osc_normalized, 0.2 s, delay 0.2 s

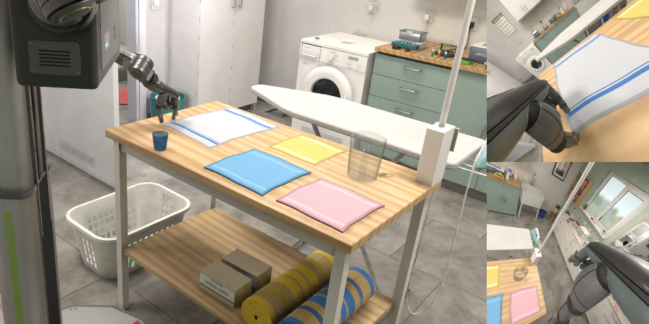R 707 70 1697, 0 0 -100, 100 0 0, 114, tips 18 -13 147, 25 124 148, 5 125 149, -15 125 145, -33 123 122. L 250 663 891, 1 1 -100, -73 -69 -1, 26, tips 18 -25 148, 18 -86 150, 8 -52 89, -12 -48 79, -25 -47 71. Camera 369 -1371 1618, 9 91 -41, 100 -7 7

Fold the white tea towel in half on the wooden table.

[0.000, 0.000, 0.000, 0.000, 0.000, 0.000, -1.00, 0.000, 0.000, 0.000, 0.000, 0.000, 0.000, 0.000, 0.000, 0.000, 0.000, 0.000, 0.000, 0.000, 0.000, 0.000, -0.002, 0.002, -0.004, 0.000, 0.000, 0.000, 0.55, 0.000, 0.000, 0.000, 0.000, 0.000, 0.000, 0.000, 0.000, 0.000, 0.000, 0.000, 0.000, 0.000, 0.000, 0.000]
